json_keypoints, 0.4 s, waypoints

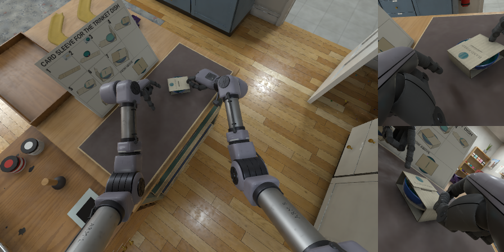R 682 -80 39, 29 31 -90, 62 66 43, 0, tips 33 78 95, 24 86 126, 5 40 64, -11 38 59, -27 36 54. L 639 113 45, -11 -41 -91, -98 17 4, 72, tips 15 13 123, 26 -105 124, 5 -43 74, -11 -40 66, -27 -38 60. Base. Camera 216 -5 727, 36 -3 -93, -9 -100 0
{"right": {"points": [646.4, -117.4, 147.4, 675.6, -86.2, 34.8, 687.9, -73.1, 43.4], "thumb": [32.9, 77.7, 94.7], "index": [24.0, 86.2, 126.5], "middle": [5.0, 40.2, 64.0], "ring": [-11.2, 37.8, 59.0], "little": [-26.9, 36.4, 54.2]}, "left": {"points": [652.4, 161.6, 153.8, 594.2, 120.6, 47.0, 684.3, 104.9, 43.1], "thumb": [15.1, 12.6, 122.8], "index": [25.8, -104.5, 124.4], "middle": [5.0, -43.3, 74.4], "ring": [-11.3, -39.9, 66.2], "little": [-27.0, -37.5, 60.0]}, "base": [0.0, 0.0, 0.000]}

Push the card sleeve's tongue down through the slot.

{"right": {"points": [646.1, -116.5, 144.9, 674.2, -86.4, 31.7, 686.6, -73.1, 40.1], "thumb": [32.9, 78.4, 94.5], "index": [25.1, 92.1, 125.8], "middle": [5.0, 40.7, 63.8], "ring": [-11.5, 37.4, 59.6], "little": [-26.6, 36.5, 54.1]}, "left": {"points": [651.7, 161.4, 153.1, 593.3, 120.3, 46.3, 683.6, 104.7, 42.4], "thumb": [15.0, 12.2, 122.8], "index": [25.9, -105.2, 124.8], "middle": [5.0, -43.2, 73.8], "ring": [-11.4, -39.8, 65.7], "little": [-27.1, -37.7, 59.7]}, "base": [0.0, 0.1, 0.000]}
